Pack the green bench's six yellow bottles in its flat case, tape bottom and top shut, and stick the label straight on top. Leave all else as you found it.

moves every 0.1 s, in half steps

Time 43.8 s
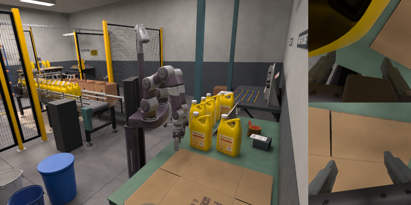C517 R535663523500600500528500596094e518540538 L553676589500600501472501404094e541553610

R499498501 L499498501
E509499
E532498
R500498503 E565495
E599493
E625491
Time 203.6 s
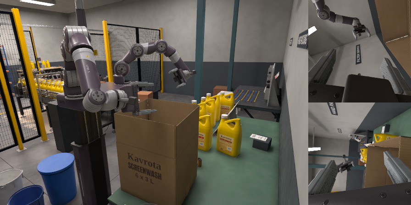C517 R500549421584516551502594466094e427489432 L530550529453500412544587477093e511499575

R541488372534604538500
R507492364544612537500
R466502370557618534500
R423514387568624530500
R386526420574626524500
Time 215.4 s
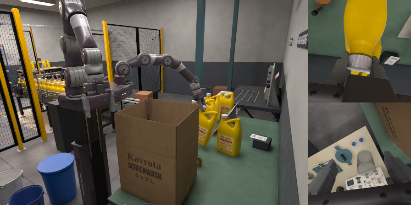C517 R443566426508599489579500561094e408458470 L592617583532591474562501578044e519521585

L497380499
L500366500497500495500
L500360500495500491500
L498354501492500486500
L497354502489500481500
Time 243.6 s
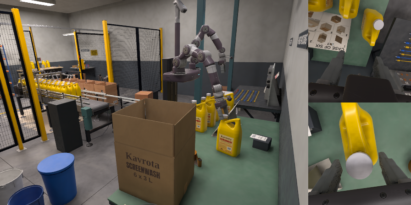C517 R631635573523594475427500432075e597520616 L683570735514599498554495584060e631460746

hold
R497498502500500500460
R498498501500500500460
R498498501500500500460
R498498501500500500460
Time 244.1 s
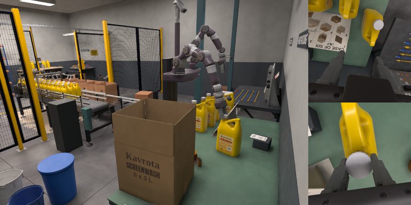C517 R631634573523594475427500432044e597520616 L683570736514599497554495584060e631460746

R498498501500500500490
R498498501500500500490
R498498501500500500490
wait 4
R507492493499500498500
R515486483
R528478470496500498500
R537474459494500494500
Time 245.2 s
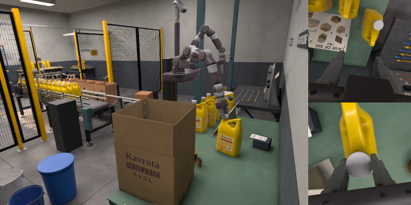C517 R633633571523594475427500432044e600519614 L683570736514599497554495584060e631460746

R542472455492500491500
R540472459493500493500
R531470467493500493500
R523462477493500493500
R516458485
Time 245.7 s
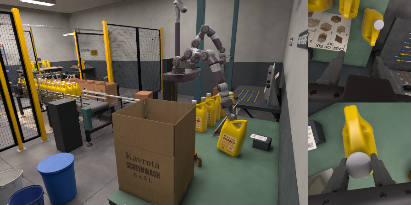C517 R640630563526592472427500432044e602518611 L683570735514599498554494584060e631460746

R512448490494500494500
R506434498492500496500
R501414504492500496500
R497404507
R501402504
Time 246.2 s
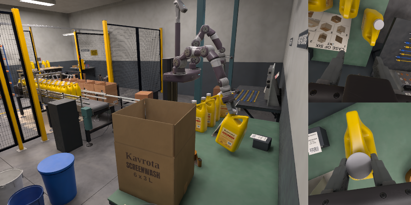C517 R641618561528591470427500432044e601508613 L683570735514599498554494584060e630459747

R499394503498500497500
R499380503495500496500
R499366503490500492500
R498360504488500489500
R499360506488500489500
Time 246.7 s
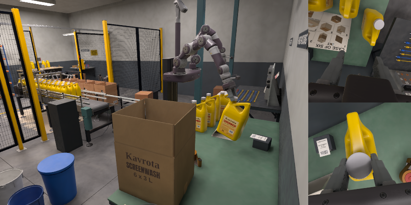C517 R642592561531589467427500432044e595489620 L683570735514599498554494584060e630459747

R501360504488500489500
R501364502487500487500
R501364502487500487500
R497364502489500491500
R491368504
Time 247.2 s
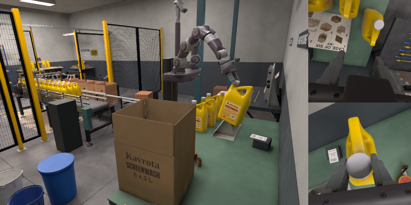C517 R642563560538584460427500432044e587473631 L683570735514599498554494584060e630460747

R481376500495502496500
R468384495
R452388489493502497500
R437388484493504497500
R427390484
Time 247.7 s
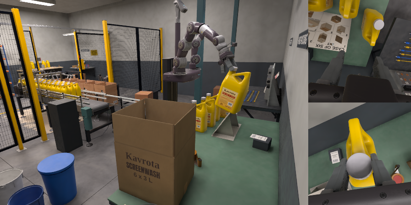C517 R633539557538583459426501433044e578464638 L683570735514599498554494584060e630460747

R425390485493504497500
R425388487492504496500
R426386489490504492500
R427386491484504487500
R429390494480506484500
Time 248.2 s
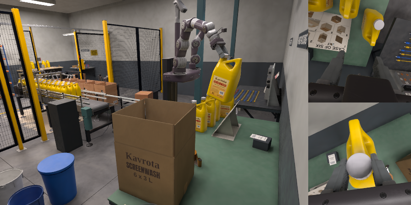C517 R614517552540579454424501435044e567459645 L683570735514599498554494584060e631460747

R436398497481506486500
R444410499483504489500
R457430500
R471444503493502493500
R484460508
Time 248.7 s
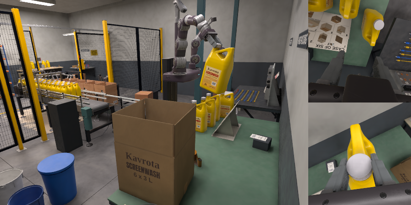C517 R602501550543572447422500437044e562457650 L683570735514599498554494584060e631460746

hold
hold
hold
R495480511496500498500
hold
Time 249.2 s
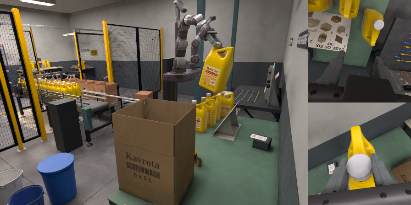C517 R602500550544571446422501437044e562456650 L683570735514599498554494584060e631460746

hold
R496478512496500498500
hold
hold
hold
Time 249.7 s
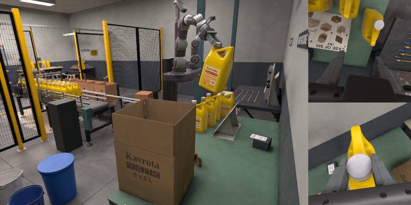C517 R601500549544571445422500437044e562456650 L683570735514599498554494584060e631460746

hold
hold
hold
B500499500
B499498500
B498496500
